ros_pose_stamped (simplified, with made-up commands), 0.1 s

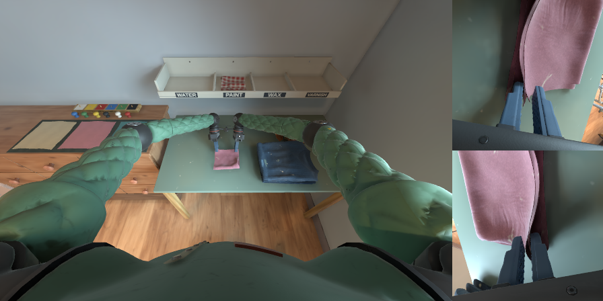R 783 -67 792, -60 11 -79, 80 10 -59, 10. L 788 65 787, -60 -10 -79, -80 9 59, 14. Base. Head 0 52. Camera 145 0 1620, 61 0 -79, 0 -100 0
right_pose: {position: {x: 0.7835, y: -0.0669, z: 0.7915}, orientation: {x: -0.648, y: -0.690, z: 0.176, w: 0.269}}
right_gripper: {position: 0.0101}
left_pose: {position: {x: 0.7878, y: 0.0650, z: 0.7875}, orientation: {x: 0.650, y: -0.688, z: -0.178, w: 0.269}}
left_gripper: {position: 0.0139}
base: {forward: 0.0000, left: 0.0000, turn_left: 0.000}
head: {pan: 0.000, tilt: 0.906}

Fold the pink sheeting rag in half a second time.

right_pose: {position: {x: 0.7852, y: -0.0669, z: 0.7938}, orientation: {x: -0.648, y: -0.690, z: 0.177, w: 0.269}}
right_gripper: {position: 0.0171}
left_pose: {position: {x: 0.7896, y: 0.0649, z: 0.7907}, orientation: {x: 0.650, y: -0.688, z: -0.178, w: 0.268}}
left_gripper: {position: 0.0199}
base: {forward: 0.0000, left: -0.0001, turn_left: 0.000}
